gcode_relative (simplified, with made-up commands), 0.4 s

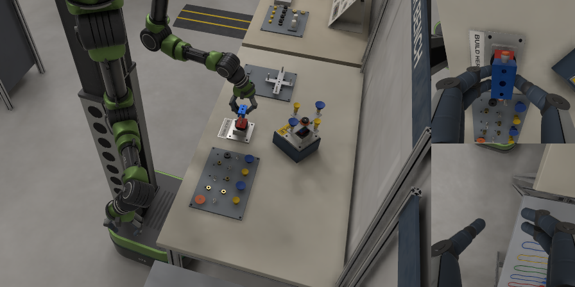R 196 -489 125, 0 0 -100, 94 33 0, 52, tips 0 -35 146, 12 34 146, -12 34 147. L 387 178 135, 0 0 -100, 100 8 0, 24, tips 0 21 145, 12 -21 146, -12 -21 146. Base. Camera 709 -1020 1374, -22 61 -76, 94 35 1

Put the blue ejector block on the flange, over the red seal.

T1 G91 G1 X0.0 Y0.0 Z0.0 A0.0 B0.0 C0.0 S51.8
T2 G91 G1 X0.3 Y-0.3 Z-5.2 A0.0 B0.0 C-0.2 S9.1
